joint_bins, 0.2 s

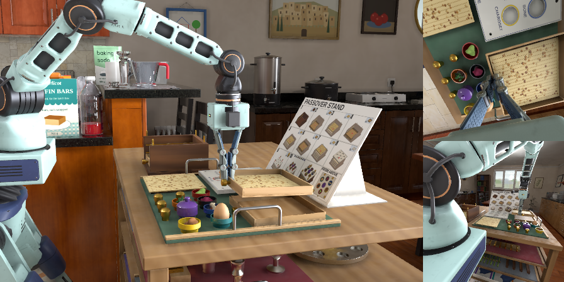R joints 51 50 47 81 -39 65 -91, 565 -226 101, 0 0 -100, 100 4 0, 3. Torso joints 376. Base. Camera 277 -1269 376, 22 96 -17, 97 -23 1

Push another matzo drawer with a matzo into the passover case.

133 106 135 159 136 120 140 1 128 128 128 128
